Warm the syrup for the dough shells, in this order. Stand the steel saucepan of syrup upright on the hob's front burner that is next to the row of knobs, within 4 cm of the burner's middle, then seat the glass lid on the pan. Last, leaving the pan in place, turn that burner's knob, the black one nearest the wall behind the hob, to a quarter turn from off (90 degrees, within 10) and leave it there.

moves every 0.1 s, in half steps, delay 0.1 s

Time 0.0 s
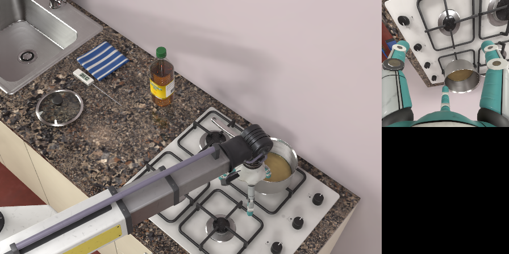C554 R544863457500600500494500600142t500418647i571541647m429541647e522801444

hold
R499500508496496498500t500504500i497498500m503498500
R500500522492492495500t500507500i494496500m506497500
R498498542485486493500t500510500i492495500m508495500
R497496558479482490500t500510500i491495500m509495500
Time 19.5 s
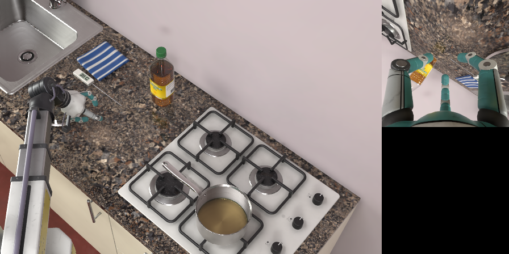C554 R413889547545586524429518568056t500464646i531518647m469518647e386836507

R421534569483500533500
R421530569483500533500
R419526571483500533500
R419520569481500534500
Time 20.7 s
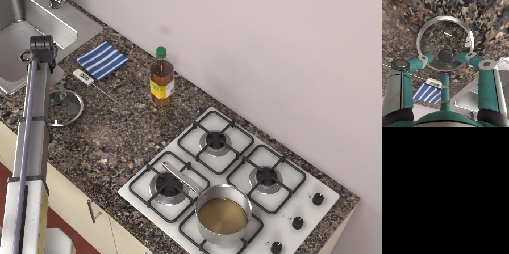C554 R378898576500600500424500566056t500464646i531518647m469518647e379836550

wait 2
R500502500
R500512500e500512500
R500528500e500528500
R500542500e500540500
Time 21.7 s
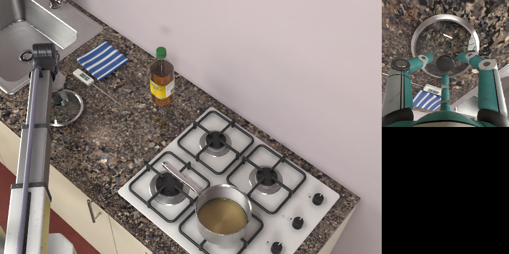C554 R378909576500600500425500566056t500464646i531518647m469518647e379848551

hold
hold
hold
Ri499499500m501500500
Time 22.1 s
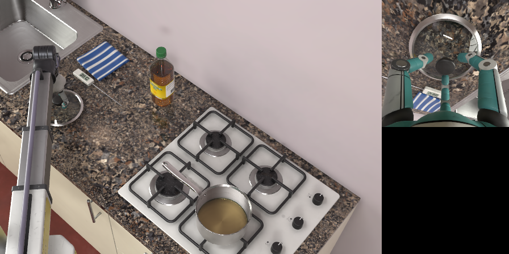C554 R378910576500600500425500566056t500464646i531518647m469518647e379848551

Rt500504500i496498500m504498500
Ri496497500
Rt500504500i496497500m504498500
Rt500504500i496497500m504498500
Rt500504500i495498500m504498500
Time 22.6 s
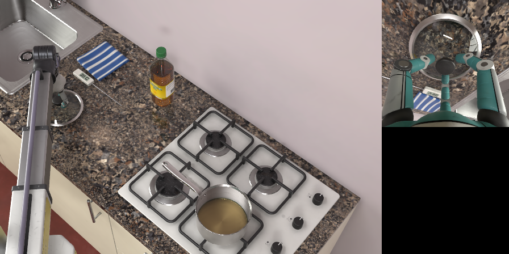C554 R378910576500600500425500566046t500469646i526515647m473516647e379848551

Rt500504500i495498500m504498500
Rt500504500i495498500m504498500
Rt500504500i496497500m504497500
Rt500504500i500499500m500499500
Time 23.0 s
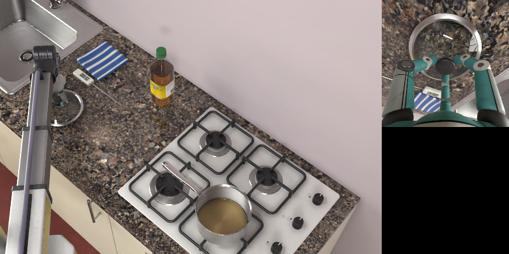C554 R378910576500600500425500566036t500474647i522513647m477514647e379848551

Rt500501500i497498499m503498499
Rt500507497i489494495m511494495
Rt500513494i481489490m519489491
Rt500516493i479488489m521488489
Rt500515494
hold
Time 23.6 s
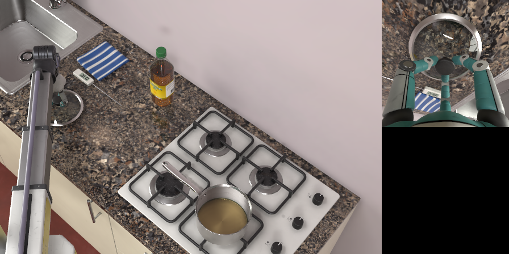C554 R378910576500600500425500566033t500475646i520511646m478513646e379848551

hold
R500498498i480490490
R500490498e500492500
R500478500e500480500
R500464500e500466502
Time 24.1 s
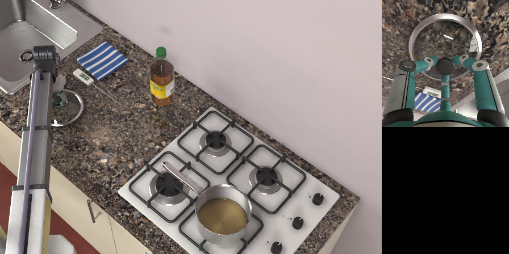C554 R378908576500600500425500566033t500476646i520512646m478513646e379846550

R500452498e500458500
R500442498e500454500
R500436500e500454500
R500440500e500454502
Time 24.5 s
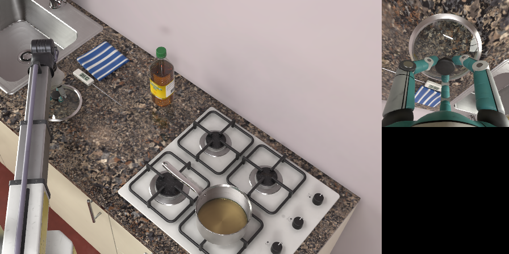C554 R378899575500600500425500566033t500476646i520512646m478513646e379837550

R500438500e500454500
R500440498e500454500
R500438498e500454500
R500440498e500454500
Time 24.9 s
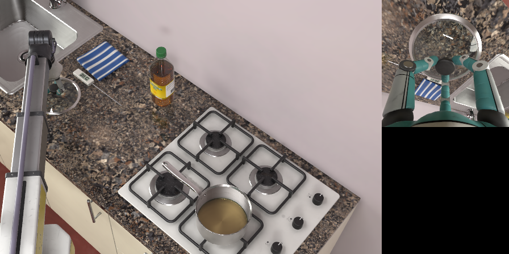C554 R378889576500600500425500566033t500476646i520512646m478513646e379827550

R500440500e500454502
R500438500e500454502
R500440500e500454502
R500440498e500454500
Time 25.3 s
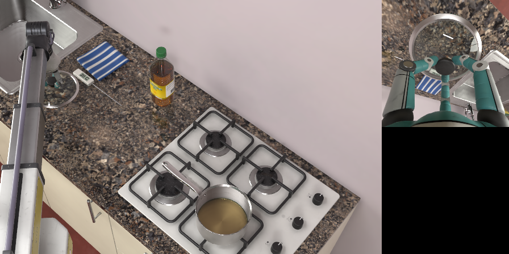C554 R378879576500600500425500566033t500476646i520512646m478513646e379817550

R500442498e500454500
R500448500e500454500
R500462500e500464502
R500480500
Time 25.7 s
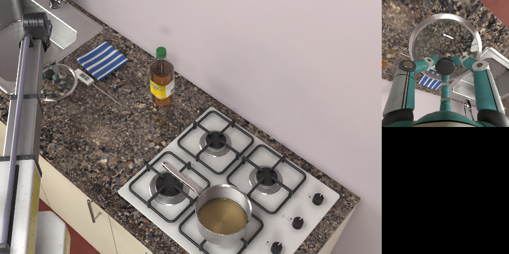C554 R378869576500600500425500566033t500476646i520512646m478513646e379807551

hold
hold
hold
R500498498
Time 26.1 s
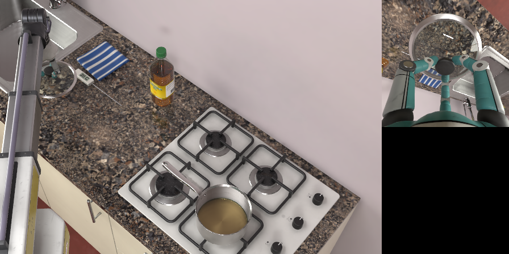C554 R378868576500600500425500566033t500476646i520512646m478513646e379807551

hold
R511498489
R528500477
R548500460
R563500446
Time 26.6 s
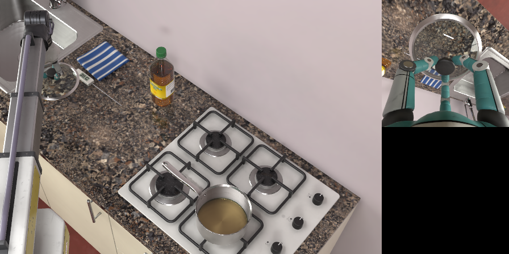C554 R383868571500600500424500566033t500476646i520512646m478513646e384807546

R576498437
R583498432
R585498428
R585500428
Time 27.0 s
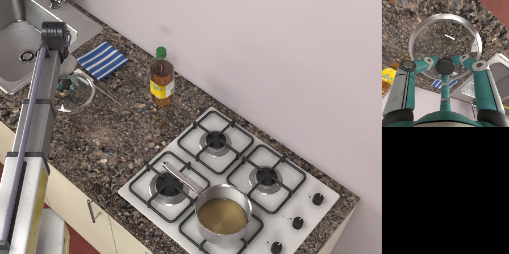C554 R400868557500600500425500566033t500476646i520512646m478513646e399806532

R585500428i480491490m521490490
R585500428
R587500428
R587500430
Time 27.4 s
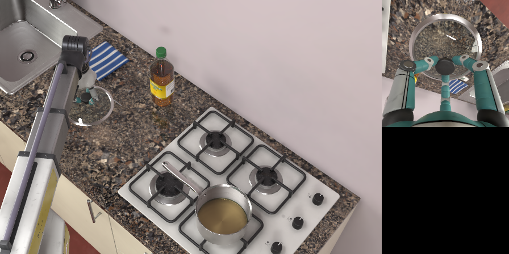C554 R418868542500600500424500566033t500476646i520512646m478513646e415806517

R585500430
R585500428
R585500428
R587500428
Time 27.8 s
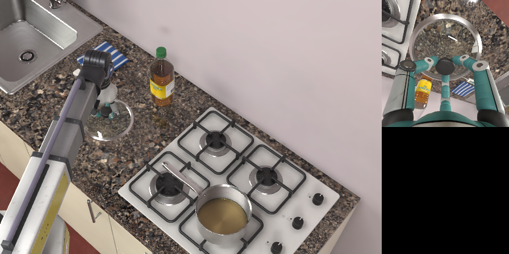C554 R436868527500600500424500566033t500476646i520512646m478513646e430806503

R585500430
R585500430
R585500428
R587500428
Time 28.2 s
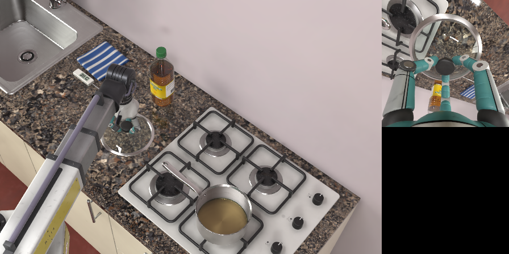C554 R454868512499600500424499566033t500476646i520512646m478513646e445806489

R585500428
R585500430
R585500430
R585500430
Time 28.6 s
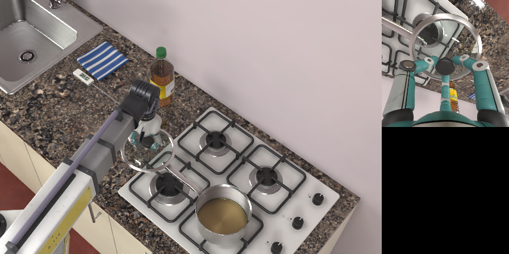C554 R472868497499600500424499566033t500476646i520512646m478513646e460806476

R585500428
R585500428
R587500428
R587500430
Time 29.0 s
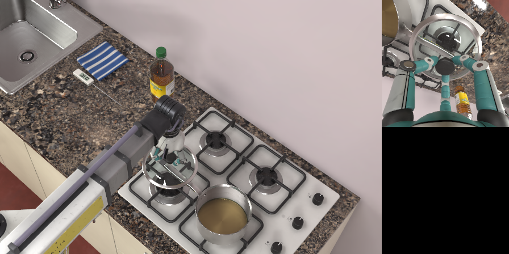C554 R491868482499600500424499566033t500476646i520512646m478513646e475806463

R585500430
R585500430
R585500428
R585500430
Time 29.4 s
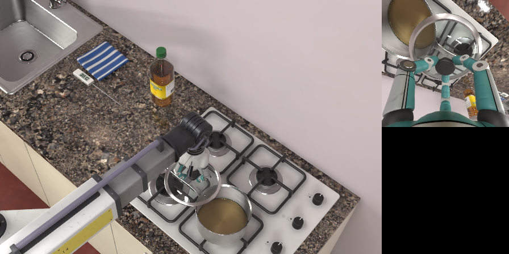C554 R509868467499600500424499566033t500476646i520512646m478513646e490806451

R581500431
R576500437t500514493i479492490m520489490
R563500448
R548500460
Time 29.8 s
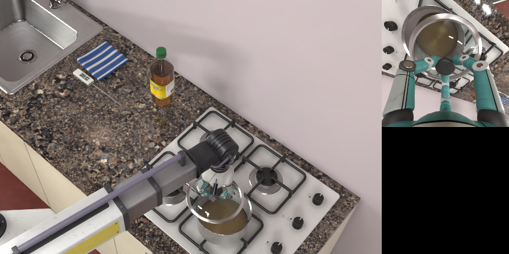C554 R525868454499600500424499566033t500476645i520513646m478513646e504806441

R528500477
R511500489
hold
hold
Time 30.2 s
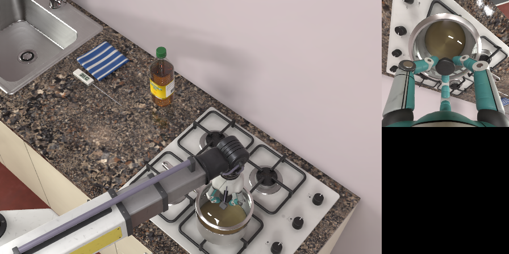C554 R528868451500600500424500566033t500476645i520513646m478513646e507806438

hold
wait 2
R500502500
R500514500e498516500
R500530500e498532500
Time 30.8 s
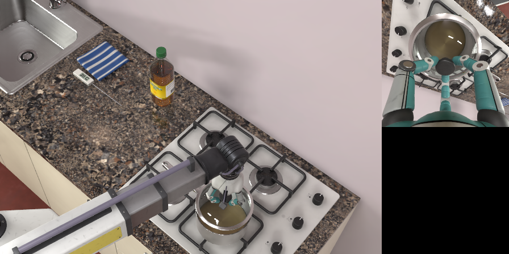C554 R528869451500600500424500566033t500476645i520513646m478513646e507807438

R500540500e498542500
R500538500e498540500
R500526500e498528500
Re498512500
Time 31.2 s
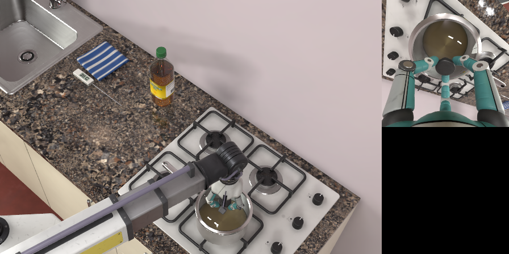C554 R528876451500600500425500566033t500476645i520513646m478513646e507815438

Rt500513494i480490490m521490489
hold
hold
R500498500
hold
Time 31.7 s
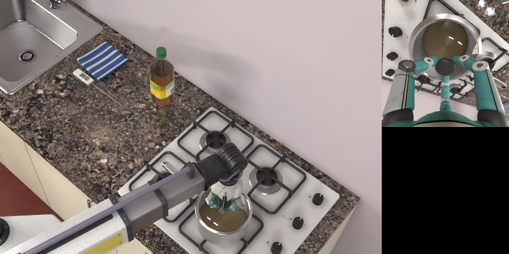C554 R528877451500600500425500566033t500476645i520512646m478513646e507815438

hold
hold
R500502500t500512495i482491491m519491491
Rt500506498i492496497m509496497
Rt500499500i500500501m500500501
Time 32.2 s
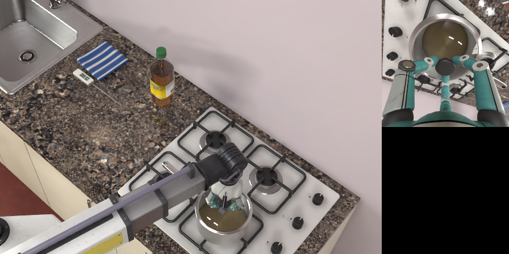C554 R528877451500600500425500566033t500476645i520512646m478513646e507815438

R500500500i501500500m499500500
Rt500499500
Rt500499500i500500499m500500499
Rt500498500i501501500m499501500
Rt500494500i506504500m495503500
Rt500493501i508504500m494504500
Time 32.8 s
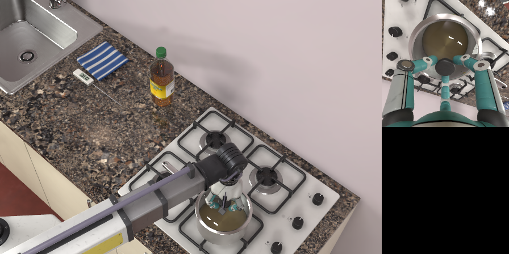C554 R528877451500600500425500566038t500473645i522514646m476514646e507815438

Rt500495501m496502500
hold
Rt500499500i501500500
Rt500499500
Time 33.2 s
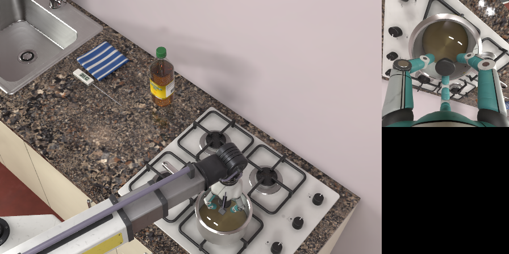C554 R528877451500600500424500566052t500466646i529517646m471517646e507815438

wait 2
R500496500
R500486500e500486500
R500472500e500472500
R500464500e500464500
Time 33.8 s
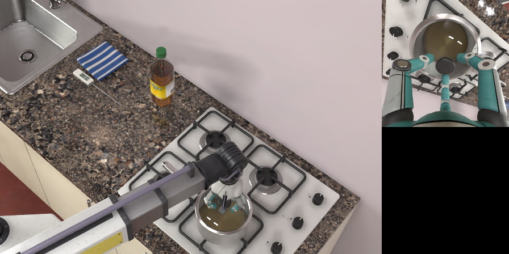C554 R528874451500600500425500566052t500466646i529517646m471517646e507812438

R500466500e500468500
hold
hold
hold
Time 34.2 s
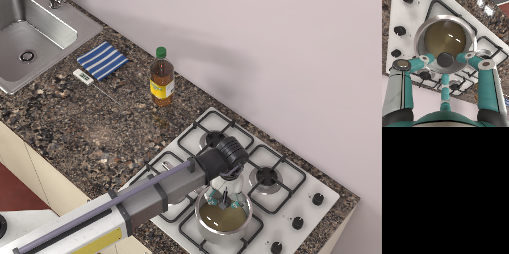C554 R528870451500600500425500566052t500466646i529517646m471517646e507808439

R518500504505500494500
R537498510507500487500t500503499i495497499m505497499
R559496518512500479500t500501500i499500500m501500500
R574492523515500471500t500502500i497498500m503498500
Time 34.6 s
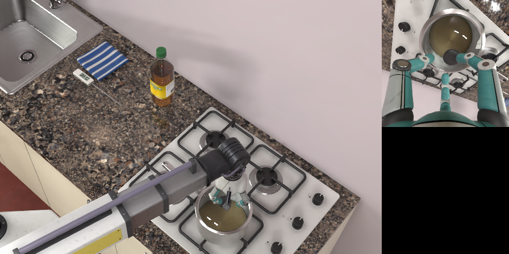C554 R536869453508600505425503566047t500468646i527516646m473516646e509808438

R584486524517500467500t500507499i492495498m508495498
R586482524517500467500t500499500i500500501m500500501
R584476526517500469500t500498501i502501501m498501501
R584474526517500469500
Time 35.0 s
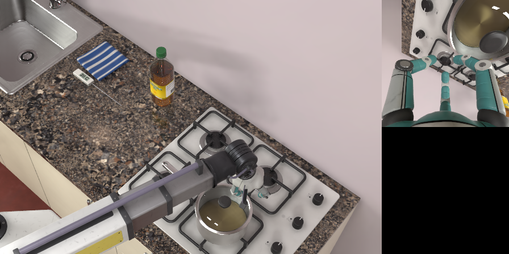C554 R554866459530594517426512566043t500469646i525514646m475514646e514808437

R588474526515500471500
R592478527512500479500
R594494529503500494500m499501500
R594510529495500512500
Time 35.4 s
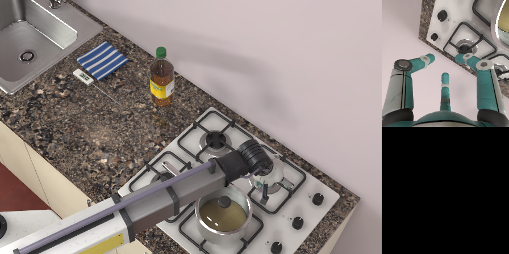C554 R573862465542588523428517567047t500467647i527515647m473515647e525808439

R593522531488500523500
R592526529483500529500
R590524529483500531500
R590520529483500531500
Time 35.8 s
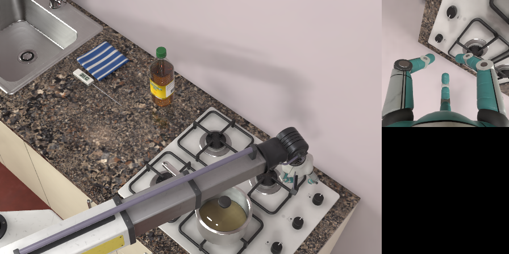C554 R592867471525596514426510566048t500467647i527516647m472516647e555808452

R590516529483500531500
R586512526483500531500
R570506523486500525500
R551502517490500517500
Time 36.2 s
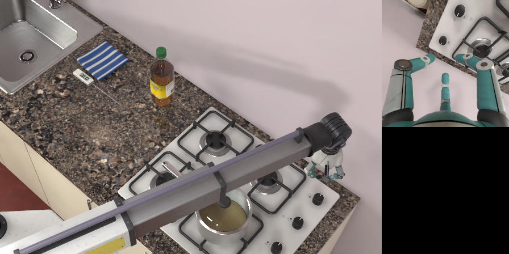C554 R609870476504600502424502565048t500467647i527516647m472516647e584808464

R525498508495500510500
hold
R500500500
hold
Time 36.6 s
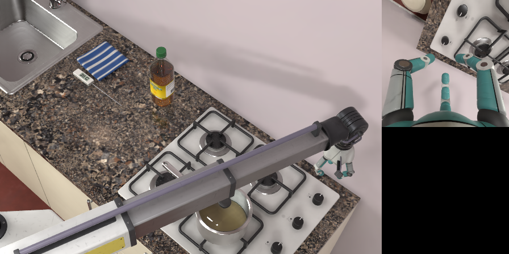C554 R612870477500600500424500565048t500467647i527516647m472516647e590808467

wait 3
R500502500
R500510500e500510500
R500522500e500522500
R500534500e500534500
